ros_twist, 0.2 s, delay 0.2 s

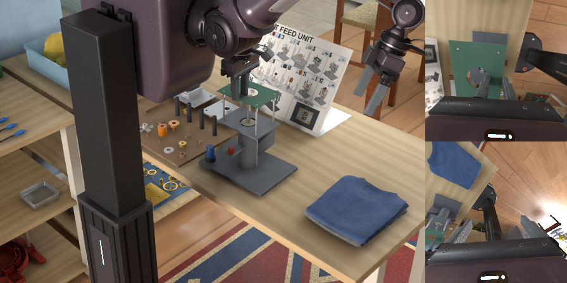R 271 -439 1208, -36 17 -92, -73 -67 16, 110. L 340 -15 1035, 0 0 -100, -100 -3 0, 28. Base. Camera -842 -1053 1914, 60 58 -55, 69 -72 -1

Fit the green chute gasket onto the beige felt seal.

right_twist: {linear: {x: 0.000, y: 0.000, z: 0.000}, angular: {x: 0.00, y: 0.00, z: 0.00}}
right_gripper: {position: 0.110}
left_twist: {linear: {x: -0.004, y: 0.000, z: -0.018}, angular: {x: 0.00, y: 0.00, z: 0.00}}
left_gripper: {position: 0.018}
cmd_vel: {linear: {x: 0.000, y: 0.000}, angular: {z: 0.00}}
